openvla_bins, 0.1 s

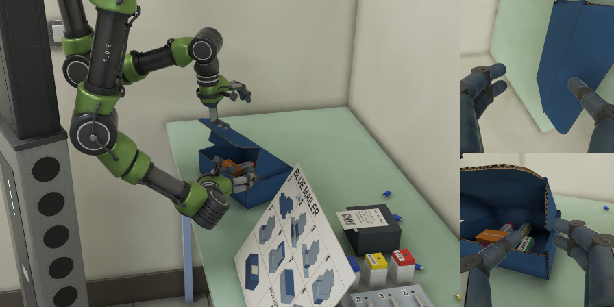R 28 51 1808, 60 -28 75, 80 27 -53, 36, tips 0 -27 145, 12 26 146, -12 26 146. L 14 -116 1840, 50 43 75, -54 83 -11, 76, tips 0 47 146, 12 -46 147, -12 -46 146. Base. Camera 1043, 0 -87 -48

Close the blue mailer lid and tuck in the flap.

128 128 128 128 128 128 73 128 128 128 128 128 128 128 128 128 128 128 128 128 128 128 153 128 128 128 128 128 128 128 128 128 128 128 128
